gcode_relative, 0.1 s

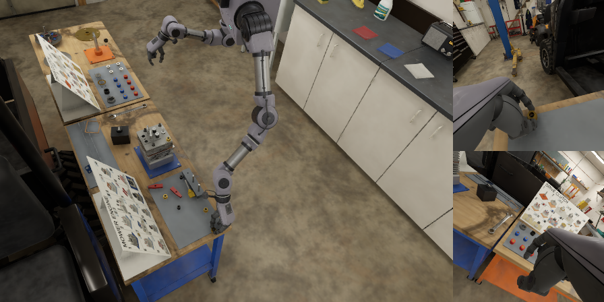R 380 -269 158, -1 0 -100, 98 17 -1, 19, tips 15 22 124, 23 71 125, 5 43 74, -11 40 66, -27 37 60. L 306 711 11, 41 7 -91, 37 -92 10, 4, tips 15 -33 124, 22 -61 126, 5 -44 67, -12 -41 60, -27 -38 55. Base. Camera 526 1228 1256, -25 -57 -78, -95 29 9

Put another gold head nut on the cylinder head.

T2 G91 G1 X-0.2 Y0.1 Z3.2 A0.0 B0.0 C0.0 S0.0
